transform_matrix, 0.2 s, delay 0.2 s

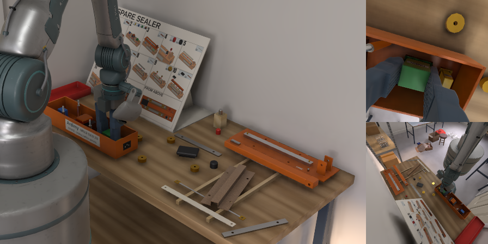R 419 219 36, 0 0 -100, 15 -99 0, 34. Base. Camera -418 -1043 895, 58 67 -47, 77 -64 4
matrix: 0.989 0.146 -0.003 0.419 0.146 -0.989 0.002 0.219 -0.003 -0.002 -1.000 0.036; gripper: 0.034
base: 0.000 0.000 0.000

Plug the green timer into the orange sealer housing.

matrix: 0.989 0.145 0.000 0.419 0.145 -0.989 0.003 0.219 0.000 -0.003 -1.000 0.040; gripper: 0.001
